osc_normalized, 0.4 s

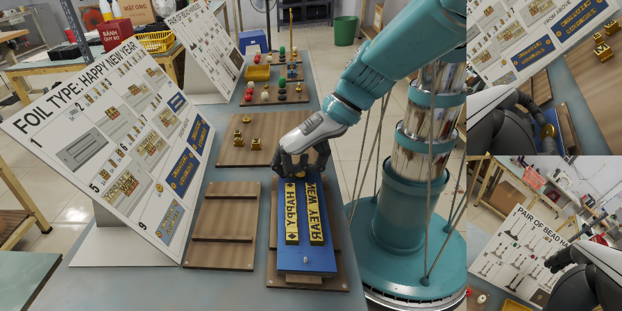R 463 -89 320, 0 0 -100, 100 0 0, 96, tips 15 -12 123, 21 106 124, 4 106 125. L 259 390 16, 0 0 -100, -85 -52 0, 9, tips 19 -31 107, 20 -65 108, 7 -45 66. Base. Camera 170 821 379, 38 -73 -56, -92 -38 -13

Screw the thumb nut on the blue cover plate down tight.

[0.000, 0.000, 0.000, 0.000, 0.000, 0.000, -1.00, 0.000, 0.000, 0.000, 0.000, 0.000, 0.000, 0.000, 0.000, 0.000, 0.000, 0.002, 0.006, -0.002, 0.000, -0.049, 1.00, 0.002, -0.013, -0.010, 0.002, 0.012, -0.007, 0.000, 0.000, 0.000, 0.000, 0.000, 0.000]
